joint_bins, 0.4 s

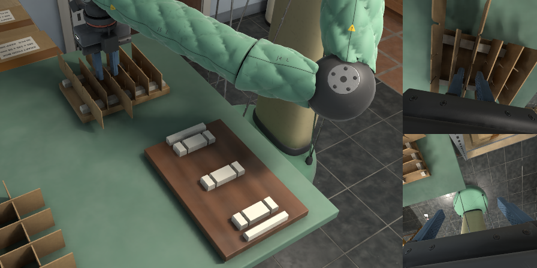R joints 62 42 -80 144 -110 101 -81, 420 -82 239, 0 0 -100, 0 -100 0, 110. L joints 36 40 -57 115 51 -99 -27, 622 153 63, 0 1 -100, -100 -6 0, 25. Torso joints 814. Camera 887 974 696, -39 -60 -70, -87 50 6

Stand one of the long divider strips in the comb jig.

128 128 128 128 128 128 128 255 126 128 127 126 126 131 127 58 128
